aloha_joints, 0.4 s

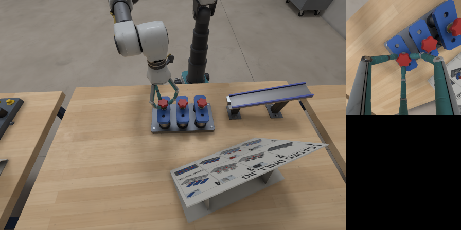R joints 86 50 -85 52 -93 89 168, 652 -442 142, 0 0 -100, 97 23 0, 40, tips 0 -25 198, 24 14 199, -22 14 199. Torso joints 427. Base. Camera 1067 -494 679, -53 12 -84, 26 96 -3
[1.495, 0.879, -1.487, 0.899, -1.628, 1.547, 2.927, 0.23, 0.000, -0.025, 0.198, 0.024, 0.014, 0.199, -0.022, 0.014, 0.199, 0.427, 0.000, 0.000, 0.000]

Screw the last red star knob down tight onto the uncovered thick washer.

[1.497, 0.875, -1.487, 0.893, -1.627, 1.553, 2.291, 0.29, 0.000, -0.032, 0.199, 0.028, 0.016, 0.199, -0.028, 0.017, 0.199, 0.427, 0.000, 0.000, 0.000]
